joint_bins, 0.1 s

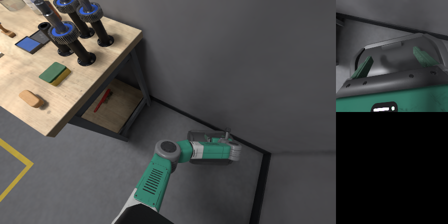R joints -16 44 92 71 -18 -76 85, 506 -203 521, 40 19 -90, 43 -90 -1, 110. Torso joints 22. Base. Camera 249 26 1310, 32 17 -93, 46 -89 0

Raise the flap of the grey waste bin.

133 128 126 116 127 137 130 255 128 128 128 128
